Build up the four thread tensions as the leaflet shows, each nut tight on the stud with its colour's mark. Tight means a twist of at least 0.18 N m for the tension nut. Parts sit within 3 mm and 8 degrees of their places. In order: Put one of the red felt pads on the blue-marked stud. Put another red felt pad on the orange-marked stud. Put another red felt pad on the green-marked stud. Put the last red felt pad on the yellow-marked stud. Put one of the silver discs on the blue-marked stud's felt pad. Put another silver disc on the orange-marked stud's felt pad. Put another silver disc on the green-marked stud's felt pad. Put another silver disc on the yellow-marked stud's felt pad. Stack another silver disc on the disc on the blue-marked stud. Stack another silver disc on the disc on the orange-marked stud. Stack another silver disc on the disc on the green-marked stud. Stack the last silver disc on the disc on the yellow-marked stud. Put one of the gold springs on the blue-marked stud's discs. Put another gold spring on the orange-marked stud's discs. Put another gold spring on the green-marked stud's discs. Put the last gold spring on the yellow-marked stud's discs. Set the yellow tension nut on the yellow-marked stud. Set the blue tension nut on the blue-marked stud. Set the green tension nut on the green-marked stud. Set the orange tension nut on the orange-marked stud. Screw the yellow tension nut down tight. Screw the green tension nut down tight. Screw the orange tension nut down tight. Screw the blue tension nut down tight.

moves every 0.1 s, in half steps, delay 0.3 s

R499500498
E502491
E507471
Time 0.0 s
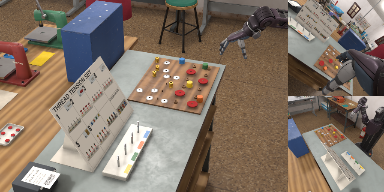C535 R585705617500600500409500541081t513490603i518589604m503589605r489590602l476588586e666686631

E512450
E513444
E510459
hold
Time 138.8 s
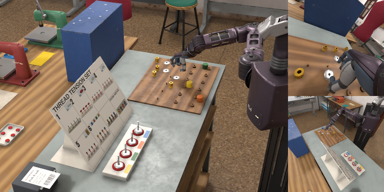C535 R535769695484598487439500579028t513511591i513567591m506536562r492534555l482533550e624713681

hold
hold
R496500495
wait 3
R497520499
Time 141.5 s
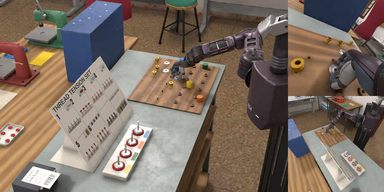C535 R535782695483598487439500580018t514517591i514559591m506536561r492534554l482533549e622721681

R499466496t500507498i501492498m500500498
R499460498i501491497m500500498r500501498l500501499
R499462498t500508497i501490496m500500498l500501499
R499476498
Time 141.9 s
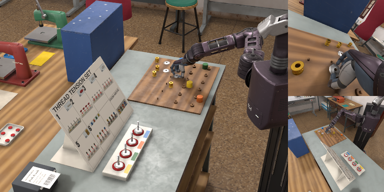C535 R535778695484598487439500580018t514517591i514559592m506536559r492534552l482533547e622720681

R499490498t500510496i502489495m500501498r500500499l500500499
hold
Rt500511496i502487494m500501498r500500498l500500499
R498496494
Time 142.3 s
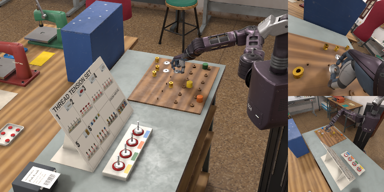C535 R535772695484598487439500580018t514517591i514559592m506536557r492535550l482534546e623717681

R493480481t501512496i503486494r500501498l500501499
R484464465500496500500t501513495m500500499l500501499
R472462436500490500500
R462470410500486500500e461500509
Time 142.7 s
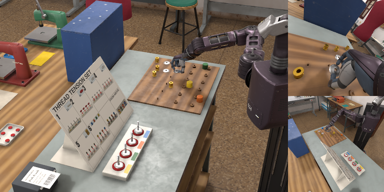C535 R534771695484598487439500580018t514517591i514559592m506538554r492535549l482534545e623717681

R456480397500484500500e444506510
R453486394500482500500e435502511
R453490394500480500500e426500508
R454492391499480498500
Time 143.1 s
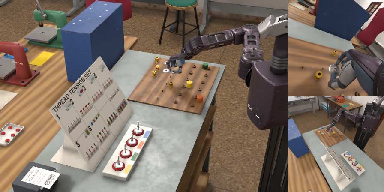C535 R528764680484598486434500575018t514518591i515559592m506538554r492536548l481535544e619716682

R454492391500478500500
R455494393500478500500
R455494393500478500500
R454492391498478501500
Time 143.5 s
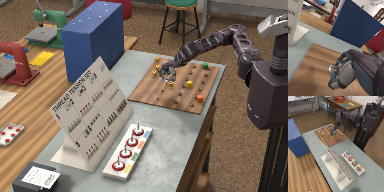C535 R518762657487598484424500565018t514518591i515559592m506538554r492536548l481535544e603717684

R455492393498478501500
R454494391500478500500
R454494391500478500500
R455492393500478500500
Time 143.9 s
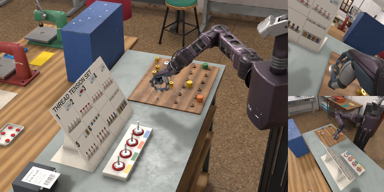C535 R509761635489598482414500551018t514518591i515559592m506538554r492536548l481535544e582716682

R457492392500478500500t502513495i501485493m500500499r500501499l501500499
R457492392498478501500
R457494392498480501500
R456494395500480500500
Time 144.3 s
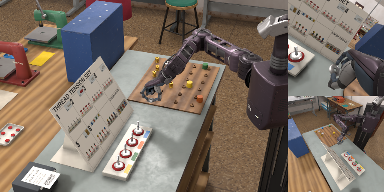C535 R499759612493598481407500537018t514518591i515559592m506538554r492536548l481535544e560715672

R456494395501480502500
R456494395499482503500
R460500400499484503500
R464508411499486503500
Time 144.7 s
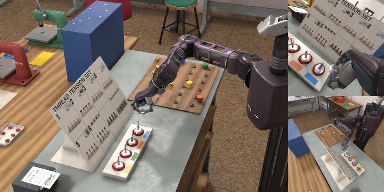C535 R489758589496598480402501522018t515517591i514559592m506538553r492537547l482535543e543716657

R474518435501490502500
R484522459500494500500
R493514481
R500504494
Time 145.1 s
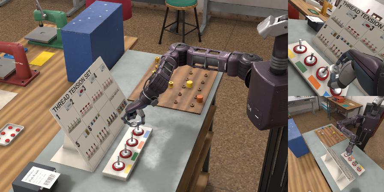C535 R480760568498598480401500510018t515517591i514559592m506538553r492537547l482535543e531718638

R502500499499500503500
hold
hold
hold
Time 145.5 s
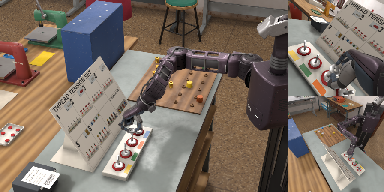C535 R479762565499598479400501509018t515517591i514559592m506538553r492537547l482535543e530719635

hold
R504498500
R507498501
hold
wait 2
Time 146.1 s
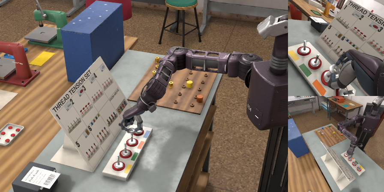C535 R479762565498598479400500509018t515517591i514559592m506538553r492537547l482535543e530719636

R501502497
R501506497e500494500
R501508497e500490500
R501508497e497490499
hold
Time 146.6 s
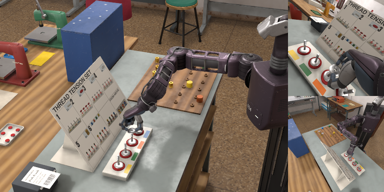C535 R479763566498598479400500509018t515517591i514559592m506538553r492537547l482535543e530719636

hold
hold
hold
R504524499e501506497
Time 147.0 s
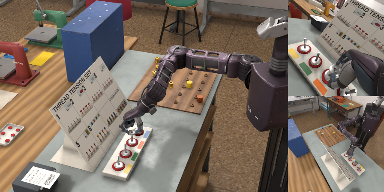C535 R479764565498598479400500509018t515517591i514559592m506538553r492537547l482535543e530718636

R504548499e502518499
R502554499e502524499
R502544499t499510496i502489495e502524499
R502522499t500504499i501496499e499510496
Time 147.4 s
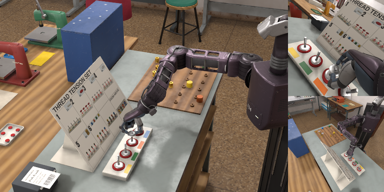C535 R479767565498598479400500509018t515517591i514559592m506538553r492537547l482535543e530718636

Rt500499500i500501500e501504502
Rt500496500i499503500
Rt499494501i499506500
Rt499494499i499508499m500499504r500498502l500499503
